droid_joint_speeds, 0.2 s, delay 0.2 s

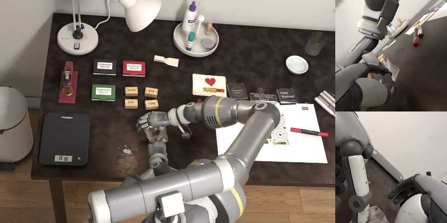R joints 91 84 -107 96 5 26 59, 564 -365 785, 28 28 -92, 64 66 40, 53, tips 13 6 104, 18 72 105, 4 72 105, -11 72 102, -23 74 92. L joints 64 -14 -89 82 -6 -58 59, 473 -341 770, 24 -25 -94, -65 68 -34, 0, tips 27 -65 80, 24 -92 102, 5 -33 54, -8 -32 50, -18 -32 46. Torso joints 167. Camera -20 426 2360, 31 -48 -82, -72 -68 12

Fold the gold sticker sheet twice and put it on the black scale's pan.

[0.00, 0.00, 0.00, 0.00, 0.00, 0.00, 0.00, 0.24, 0.000, 0.009, 0.000, 0.000, 0.000, 0.000, 0.000, 0.000, 0.000, 0.000, 0.000, 0.000, 0.000, 0.000, 0.000, -0.04, 0.00, -0.02, -0.07, -0.05, 0.07, 0.03, 1.00, 0.000, 0.000, 0.000, 0.000, 0.000, 0.000, 0.000, 0.000, 0.000, 0.000, 0.000, 0.000, 0.000, 0.000, 0.000, 0.000]
